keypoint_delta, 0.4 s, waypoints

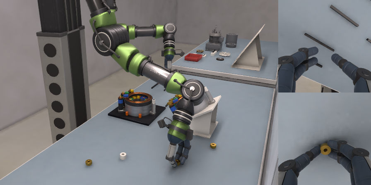R 127 548 727, 0 100 0, 64 0 77, 12, tips 0 -15 145, 12 14 146, -12 13 146. L 163 473 1414, 0 100 0, -3 0 -100, 26, tips 0 22 146, 12 -21 147, -12 -21 147. Base. Camera 1365, 0 38 92, 100 0 0

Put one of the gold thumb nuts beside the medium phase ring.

R500481502507499509492499491t500510496i500491497m500493497 L500500500500499504500499495t500500500i500500500m500500501 B499500500
